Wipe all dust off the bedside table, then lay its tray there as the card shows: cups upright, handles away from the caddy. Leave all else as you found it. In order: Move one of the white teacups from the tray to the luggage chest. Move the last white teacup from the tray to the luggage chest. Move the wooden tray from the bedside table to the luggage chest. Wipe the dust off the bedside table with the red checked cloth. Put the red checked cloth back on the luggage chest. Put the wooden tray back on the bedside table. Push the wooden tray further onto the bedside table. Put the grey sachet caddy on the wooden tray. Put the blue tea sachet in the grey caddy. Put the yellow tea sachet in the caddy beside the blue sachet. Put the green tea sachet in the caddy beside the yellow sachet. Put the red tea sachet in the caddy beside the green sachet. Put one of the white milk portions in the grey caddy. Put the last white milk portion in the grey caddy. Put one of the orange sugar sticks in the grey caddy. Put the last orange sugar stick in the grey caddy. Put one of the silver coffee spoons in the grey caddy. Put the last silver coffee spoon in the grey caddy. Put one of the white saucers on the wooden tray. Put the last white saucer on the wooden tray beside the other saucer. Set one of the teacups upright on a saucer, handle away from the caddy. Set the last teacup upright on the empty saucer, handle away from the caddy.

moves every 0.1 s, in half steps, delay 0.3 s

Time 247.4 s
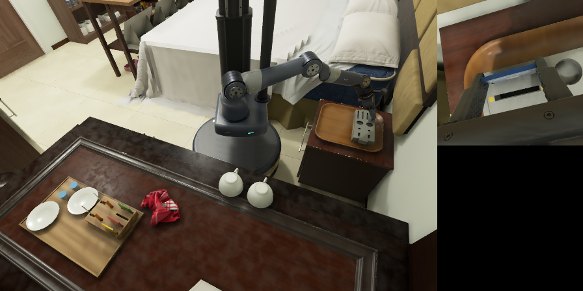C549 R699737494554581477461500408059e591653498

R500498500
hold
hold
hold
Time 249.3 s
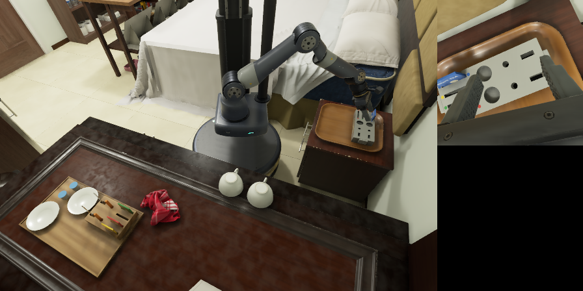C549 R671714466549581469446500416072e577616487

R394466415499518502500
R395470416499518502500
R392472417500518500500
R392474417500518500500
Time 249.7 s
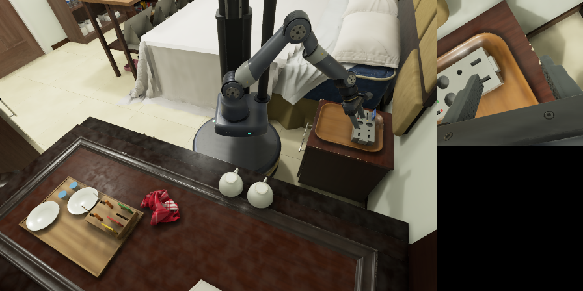C549 R649706447545582463436501424072e563601479

R391476419499518502500
R389478422499518502500
R385478427500518500500
R387480431500518500500
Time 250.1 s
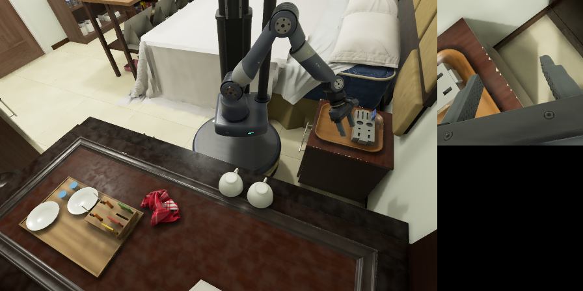C549 R626700429540581458427501432072e549591472

R386480429499518502504
R385480427499518502500
R382482424500520500500
R381484429500520500500
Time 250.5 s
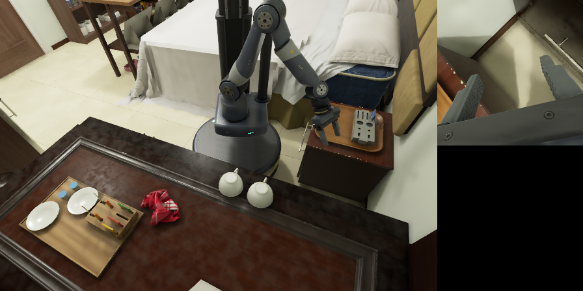C549 R601696413534582453418501442072e535585469

R380484433499518502500
R378486433500518503500
R376488435500518503500
R375488437499518502500
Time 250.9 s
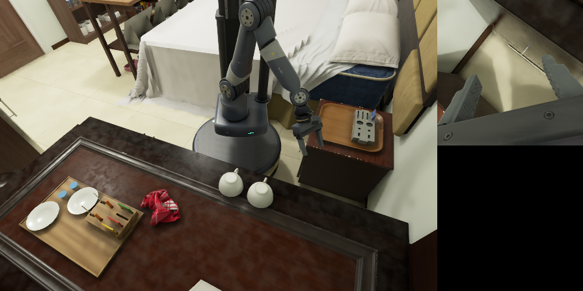C549 R576693398527582449411501454076e522581467

R373490440500518500500
R372490441500518500500
R370490440499520502500
R372494441499520502500
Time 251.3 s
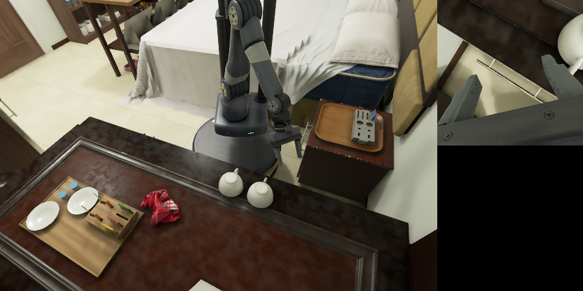C549 R550690384520582446406500466076e513580466

R372496444499518502500
R368496446499518502500
R368498449500518500500
R370498453500518500500
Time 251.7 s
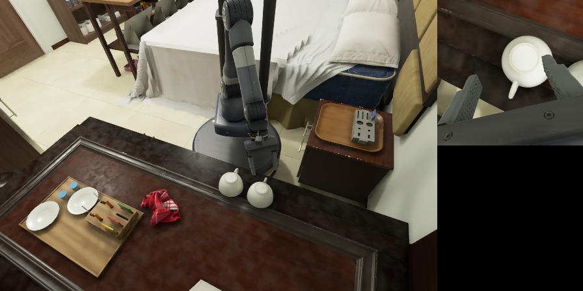C549 R519689370511582444402501481076e505580461

R371500456499518502500
R371500456499518502500
R369500455500518500500
R366502455502518501500
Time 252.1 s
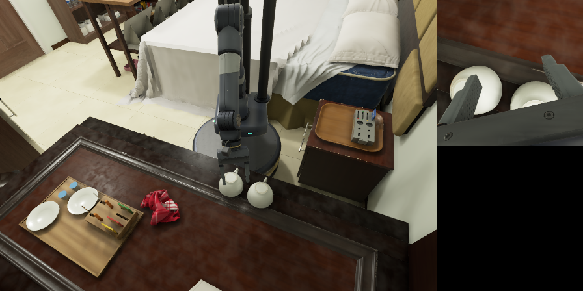C549 R495688361505582443400501492076e499582456

R366506459500518503500
R366506462499518502500
R368504463499518502500
R365504464499518502500
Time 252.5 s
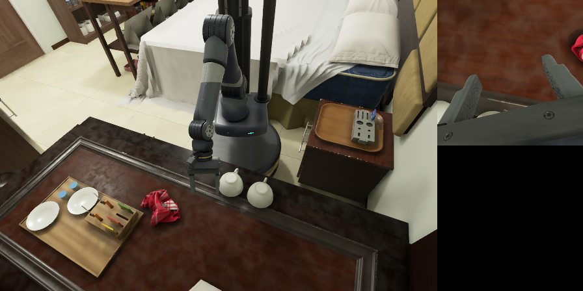C549 R466689351497582443400501505076e490586447

R364506465500518500500
R364504468500518500500
R364502471499518502500
R369502475499518502500
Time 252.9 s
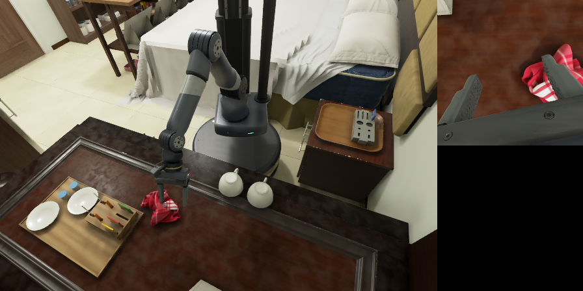C549 R437690343490582444402500519076e478594439

R370502477499518502500
R370502477499518502500
R376502479499516502500
R396512485500514500500
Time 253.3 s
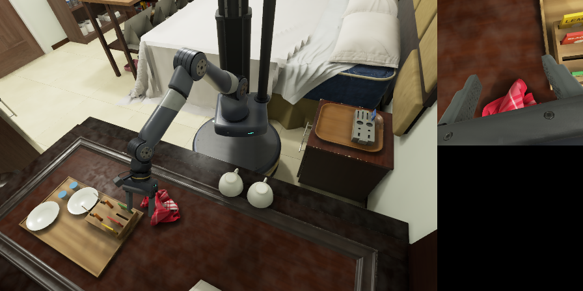C549 R408691336482582446405500531076e464605432

R419524492500510500500
R456532495499506502500
R483532500
R500518500
